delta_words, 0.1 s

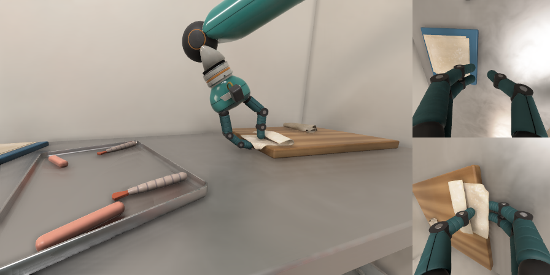R 109 80 374, 52 85 6, -85 52 -10, 21, tips 0 -20 145, 12 19 146, -12 19 147. L -423 23 203, -6 98 20, 29 21 -93, 21, tips 0 20 145, 12 -19 147, -12 -18 147. Base. Head -18 12. Camera 957, 0 21 98, 100 0 0

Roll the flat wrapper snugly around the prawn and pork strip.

R right 2 up 3 away 1 tipaway 0 open 1t500501500i500500500m500500499 L open 1t500500500i500500500m500500500 B500500500
